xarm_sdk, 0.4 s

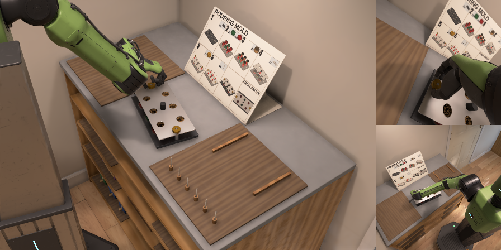R 353 -514 65, -1 0 -100, 8 -100 0, 37, tips 15 21 124, 24 72 125, 6 73 125, -10 40 66. Base. Camera -946 -199 1120, 68 -25 -69, -33 -94 1
arm.set_servo_cartesian([352.9, -513.5, 64.6, -179.7, 0.5, 4.7])
arm.set_gripper_position(326)
arm.move_thumb(15.0, 20.7, 124.0)
arm.move_index(24.0, 72.4, 124.9)
arm.move_middle(6.2, 72.7, 124.9)
arm.move_ring(-10.1, 40.3, 65.7)
base.move(0.0, 0.0, 0.0)

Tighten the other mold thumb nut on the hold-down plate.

arm.set_servo_cartesian([353.4, -511.2, 64.0, -183.6, 1.1, 35.3])
arm.set_gripper_position(76)
arm.move_thumb(17.0, 48.0, 116.2)
arm.move_index(22.5, 59.2, 122.0)
arm.move_middle(5.7, 59.1, 121.0)
arm.move_ring(-10.1, 40.3, 63.2)
base.move(0.0, -0.1, 0.0)
